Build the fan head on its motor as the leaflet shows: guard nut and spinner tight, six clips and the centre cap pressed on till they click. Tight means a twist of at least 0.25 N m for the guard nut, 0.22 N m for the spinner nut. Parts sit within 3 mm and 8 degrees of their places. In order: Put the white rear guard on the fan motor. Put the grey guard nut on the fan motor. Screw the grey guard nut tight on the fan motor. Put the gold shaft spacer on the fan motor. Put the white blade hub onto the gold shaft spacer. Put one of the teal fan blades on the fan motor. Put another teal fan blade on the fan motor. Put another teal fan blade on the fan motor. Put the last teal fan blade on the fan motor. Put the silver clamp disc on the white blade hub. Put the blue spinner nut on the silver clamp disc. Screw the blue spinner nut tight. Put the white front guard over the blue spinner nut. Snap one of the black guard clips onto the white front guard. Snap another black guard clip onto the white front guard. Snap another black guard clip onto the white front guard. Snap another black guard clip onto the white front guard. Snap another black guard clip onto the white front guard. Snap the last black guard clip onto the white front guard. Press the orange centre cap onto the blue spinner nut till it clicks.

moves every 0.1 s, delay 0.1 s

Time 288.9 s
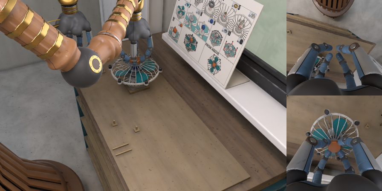C541 R493666499500600500504500600038t500471679i529501679m500529679r471501679e459609401 L434658497500600500400500508024t500522679i522500679m499478679r478500679e401540583

hold
R499499498
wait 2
R499499499
hold
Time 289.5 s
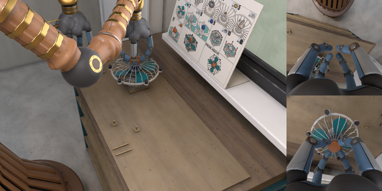C541 R493666499500600500504500600038t500471679i529501679m500529679r471501679e459609401 L435659497500600500400500508024t500522679i522500679m499478679r478500679e401540583

hold
Rm501466478r534500478
R500497498t500520489i472500484m501472484r528500484
R499494498t500516491i478500488m501477488r523501488
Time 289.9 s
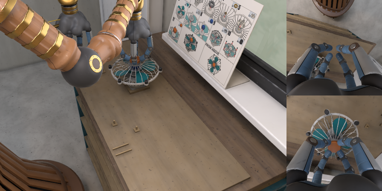C541 R493666499500600500504500600035t500472679i528500678m500527678r473500678e459609402 L435659497500600500400500508024t500522679i522500679m499478679r478500679e401540583

R499491498t500514494i481500491m501481491r519500491
R499490499t500512494i483500492m500483492r516500492
R500491499t500511495i485500493m500485492r514500493
R500492499t500510495i486500494m500486493r513500494
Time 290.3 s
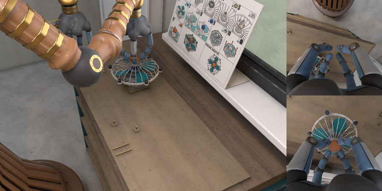C541 R493662499500600500504500600039t500471679i530500679m500529679r471501679e459609402 L435659497500600500400500508024t500522679i522500679m499478679r478500679e401540583

R500493499i487500495m500487494r513500494
Rt500509496i488499495r512500494
Ri489500495m500488495r512500495
Rt500508496r511500495
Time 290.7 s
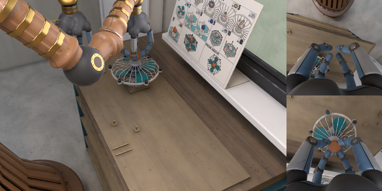C541 R493660499500600500504500600040t500470679i530500679m500530679r471501679e460608402 L435659497500600500400500508024t500522679i522500679m499478679r478500679e401540583

hold
R499502498t500508497m500489495e503498499
R499508498501500499500i490500496r510500496e501500498
R499510498
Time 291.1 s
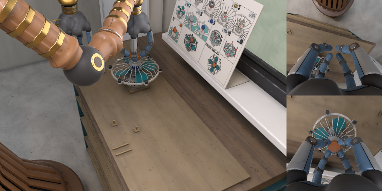C541 R493660499500600500504500600040t500470679i530501679m500530679r471501679e460608402 L435659497500600500400500508024t500522679i522500679m499478679r478500679e401540583

R499507498
R499503498
R499503498
R499505498
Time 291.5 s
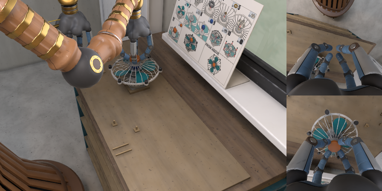C541 R493664499501600500504499600040t500470679i530501679m500530679r470501679e459609401 L435659497500600500400500508024t500522679i522500679m499478679r478500679e401540583

R500505498
R500503498
R499502499
R499500499
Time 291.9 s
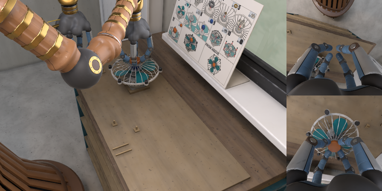C541 R493666499501600500504500600040t500470679i530501679m500530679r470501679e459610400 L435659497500600500400500508024t500522679i522500679m499478679r478500679e401540583

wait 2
Rt500504498i495500498m500494498r505500498
R500498498t500499500i499500500m500499500r501500500
Ri501500500m500501500r499500500
Rt500498500i502500500m500502500r498500500
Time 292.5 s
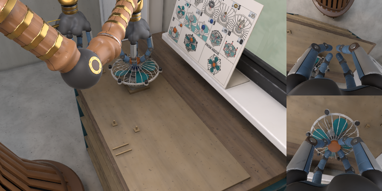C541 R493666499501600501504499600042t500469680i531501680m500531680r470501679e459610400 L435659497500600500400500508024t500522679i522500679m499478679r478500679e401540583

R499499499i502500499m500502499r498500499
Rt500497500i503500500m500503500r497500500
R499496498t500494500i506500500m500506500r494500500
R500493498501500499500t500495499i504500500m500505500r495499500
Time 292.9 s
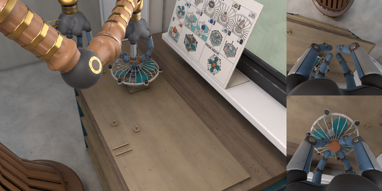C541 R493666499501600500504500600047t500467680i534501679m500533679r467501679e459610400 L435659497500600500400500508024t500522679i522500679m499478679r478500679e401540583

R499490498
R498489498
hold
hold
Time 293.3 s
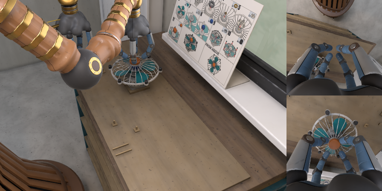C541 R493662499502600501504498600056t500462679i537501679m500538679r463500679e459610400 L434659497500600500400500508024t500522679i522500679m499478679r478500679e401540583

R499499499
hold
Ri500499500
R500499498
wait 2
R500499499
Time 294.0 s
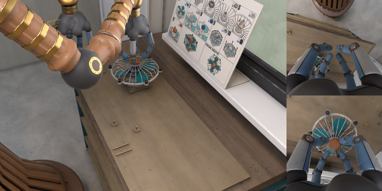C541 R493662499502600501504499600056t500462679i537500679m500538679r463500679e459610400 L435659497500600500400500508024t500522679i522500679m499478679r478500679e401540583

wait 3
R500499499500500501500t500505500i495500500m500494500r505500500
R500500499499500502500
R500500499i494500500r505500500
Rt500505500i494500500m500494500r505500500
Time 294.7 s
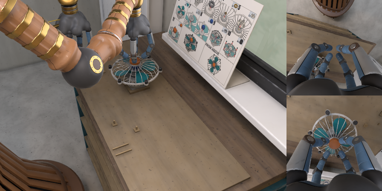C541 R493662499500600500504500600049t500466679i534500679m500534679r466500679e460609401 L434659497500600500400500508024t500522679i522500679m499478679r478500679e401540583

R500499499500500500500i494500500m500494500r505500500
Rt500504500i494500500m500494500r505500500
Rt500505500i494500499m500494499r506500499
Ri494500499m500494499r506500499
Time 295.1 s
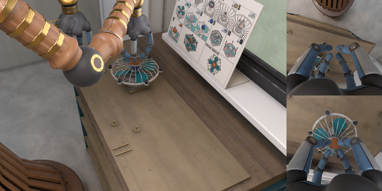C541 R493662499500600500504500600037t500471679i527500679m500528679r471500679e460609401 L435659497500600500400500508024t500522679i522500679m499478679r478500679e401540583

Rt500505500i494500500m500494500r505500500
Rt500505500m500495500r504500500
R499501498t500505500i495500500m500495500r504500500
R499503498t500505500i494500500m500494500r505500500
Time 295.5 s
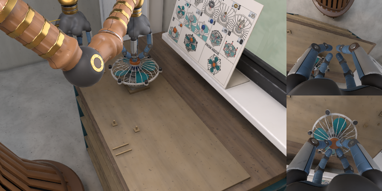C541 R493662499500600500504500600025t500477679i521500679m500521679r477500679e460609401 L435659497500600500400500508024t500522679i522500679m499478679r478500679e401540583

R500505498t500505500i494500500m500495500r505500500
R500505499t500505500i494500500m500494500r505500500
R500505499t500505500i494500500m500494500r505500500
R500508498t500505500i494501500m500494500r505500500
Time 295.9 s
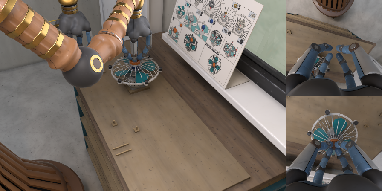C541 R493663499500600500504500600013t500483679i515499679m500516679r482500679e460609401 L434658497500600500400500508024t500522679i522500679m499478679r478500679e401540583

Rt500505500i494501500m500494500r505500500
Rt500505500i494501500m501494500r505500500
Rt500506499m501494499r506500499
Rt500507499r507500499
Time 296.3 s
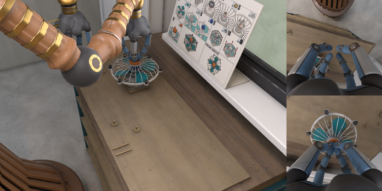C541 R493663499500600501504499600005t500487680i511499680m499511680r486500680e460609401 L434659497500600500400500508024t500522679i522500679m499478679r478500679e401540583

R500507497t500501499i502501498m501501498r501501499
R500499497t500493499i509501497m501508497r495501498
R498490495t500492497i514501496m501515497r491500498
R491484485t500491499i510500499m500510498
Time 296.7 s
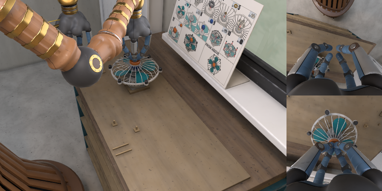C541 R493663499500600500504500600006t500487680i513500679m500513680r487500680e460609401 L435659497500600500400500508024t500522679i522500679m499478679r478500679e402540583

R482486471i506500501m500506500
R472491457m500500501e476520470
R468493450
R473497457r499500500
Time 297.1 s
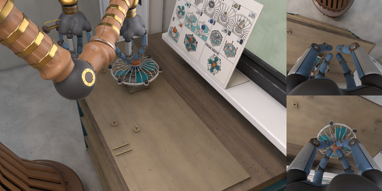C541 R486658488500600501504499600025t500478679i522500679m500522678r479500679e453615392 L435659497500600500400500508024t500522679i522500679m499478679r478500679e401540583

R481500468e478512482
R485501474e493504480
R485500474e502500475
R484501472e503499473
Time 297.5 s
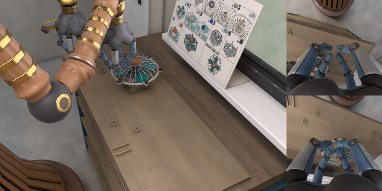C541 R477657474501600502504498600024t500478679i522500679m500522679r478500679e440622381 L434658497500600500400500508024t500522679i522500679m499478679r478500679e401540583

R483502470e499500472
R483502470e499498471
R483502471e505494469
R484503472e511491468
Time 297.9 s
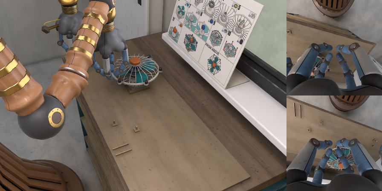C541 R470658461501600501504499600024t500478679i522500679m500522679r478500679e438623367 L435658497500600500400500508024t500522679i522500679m499478679r478500679e401540583

R487504475e513489470
R491503484e510492483
hold
hold
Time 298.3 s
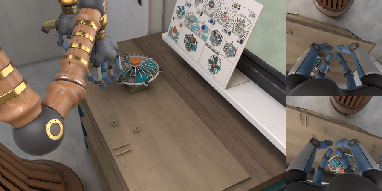C541 R464659452501600501504499600024t500478679i522500679m500521679r478500679e442619354 L435658497500600500400500508024t500522679i522500679m499478679r478500679e401540583

hold
hold
hold
hold
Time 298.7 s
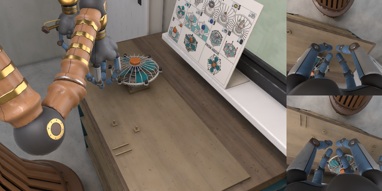C541 R464659452500600500504500600024t500478679i522500679m500521679r478500679e442619355 L435659497500600500400500508024t500522679i522500679m499478679r478500679e401540583

hold
R499500499
hold
hold
